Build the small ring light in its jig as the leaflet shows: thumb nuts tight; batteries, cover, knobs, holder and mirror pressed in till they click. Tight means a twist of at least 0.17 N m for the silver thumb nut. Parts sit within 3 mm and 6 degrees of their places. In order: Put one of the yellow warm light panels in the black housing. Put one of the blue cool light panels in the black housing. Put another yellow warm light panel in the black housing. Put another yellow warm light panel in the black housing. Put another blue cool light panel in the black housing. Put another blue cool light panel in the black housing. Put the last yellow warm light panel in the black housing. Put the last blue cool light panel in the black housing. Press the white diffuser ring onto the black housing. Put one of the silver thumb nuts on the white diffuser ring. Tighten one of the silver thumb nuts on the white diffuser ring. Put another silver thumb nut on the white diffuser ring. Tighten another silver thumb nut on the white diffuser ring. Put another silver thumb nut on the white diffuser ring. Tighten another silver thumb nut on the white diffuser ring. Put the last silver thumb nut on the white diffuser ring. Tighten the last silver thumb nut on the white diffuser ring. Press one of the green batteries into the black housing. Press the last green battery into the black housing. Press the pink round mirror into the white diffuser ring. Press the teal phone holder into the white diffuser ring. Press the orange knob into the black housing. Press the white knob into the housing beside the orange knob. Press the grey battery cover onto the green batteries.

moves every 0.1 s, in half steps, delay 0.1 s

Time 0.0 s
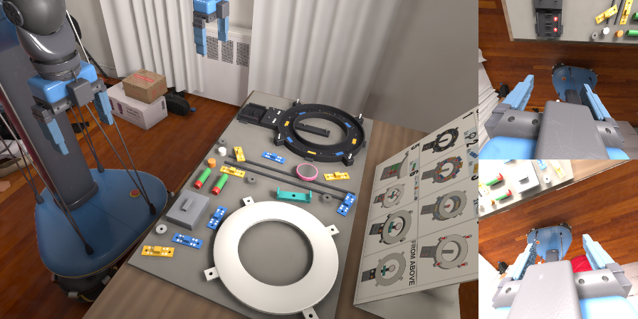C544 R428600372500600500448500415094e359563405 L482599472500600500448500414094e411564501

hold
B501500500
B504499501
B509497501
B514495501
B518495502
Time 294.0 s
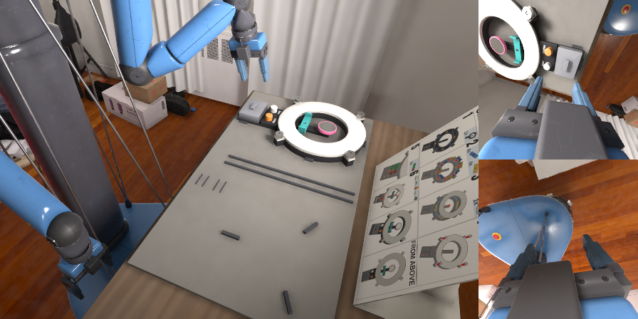C544 R406713356500600500453500412094e355598381 L514622470526597504411522539060e432608455

hold
hold
hold
hold
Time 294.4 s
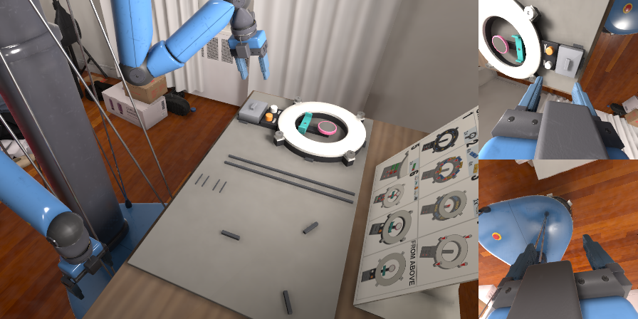C544 R406713356500600500453500412094e355598381 L514621470527596504411523539060e432608455

hold
hold
hold
hold
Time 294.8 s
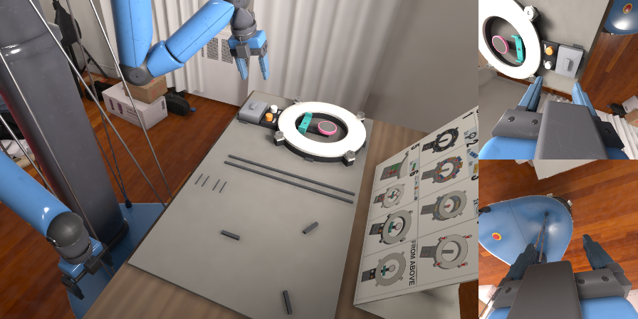C544 R406713356500600500453500412094e355598381 L514621470527596504411523539060e432608455

hold
hold
hold
hold
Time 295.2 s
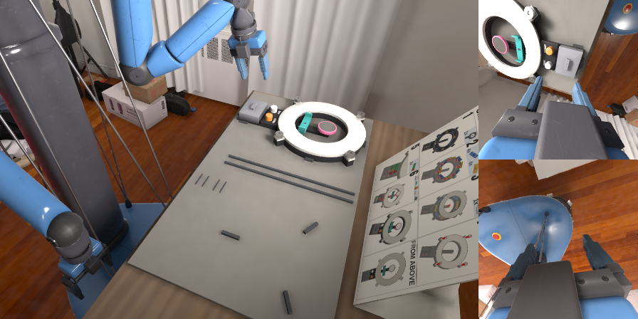C544 R406713356500600500453500412094e355598381 L514621470527596504411523539060e432608455

done
